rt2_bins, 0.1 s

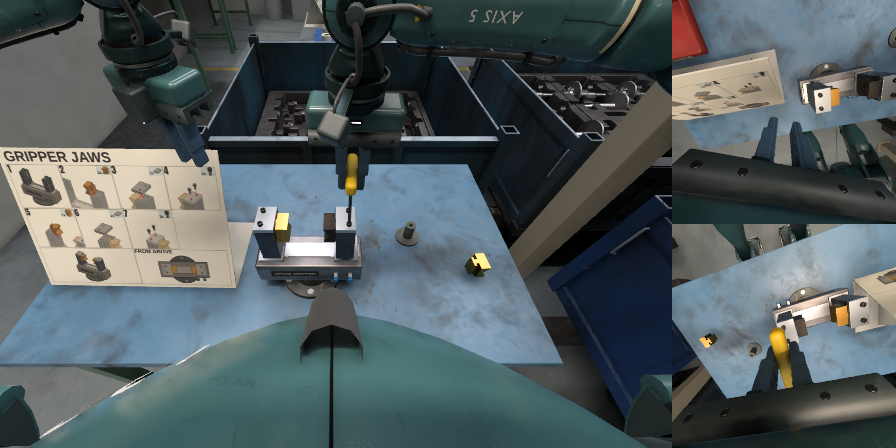R 412 -27 297, 0 0 -100, 8 100 0, 16. L 447 211 318, 0 0 -100, -42 -91 1, 18. Base. Head -1 51. Camera 105 -1 568, 63 -1 -77, -1 -100 0

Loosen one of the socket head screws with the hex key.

0 128 128 128 128 129 172 255 128 128 128 128 128 128 212 128 128 128 128 128
